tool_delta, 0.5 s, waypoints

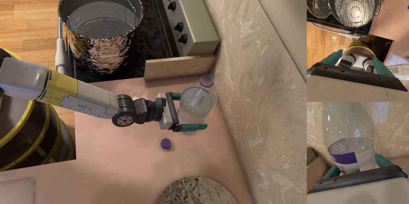R 224 697 341, 95 26 16, 19 -9 -98, 104. L -388 420 615, 0 100 0, 20 0 -98, 110. Camera 883, 9 88 47, 99 -10 0

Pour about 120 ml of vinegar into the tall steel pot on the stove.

R553443443509504464490 L500500500500500500500
